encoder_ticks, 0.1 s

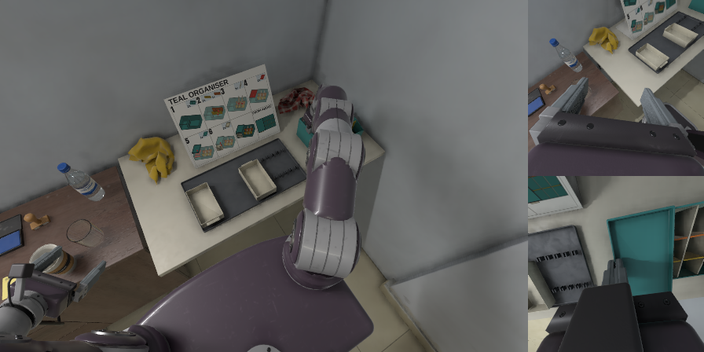R joints 41 75 22 29 10 44 -48, 517 -552 112, 21 -2 -98, 0 -100 2, 2. L joints 54 11 38 129 91 51 -18, 335 273 304, 66 -42 -63, -69 -67 -27, 94. Torso joints 878. Base. Head -30 59. Camera 0 -34 918, 44 -26 -86, -50 -87 0
2517,2905,2303,2378,2164,2544,1498,2,2668,2175,2482,3511,3085,2630,1847,94,878,0,0,2048,1707,2720

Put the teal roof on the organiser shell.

2516,2905,2303,2378,2163,2544,1502,16,2667,2175,2482,3511,3085,2630,1847,94,877,0,0,2048,1707,2720
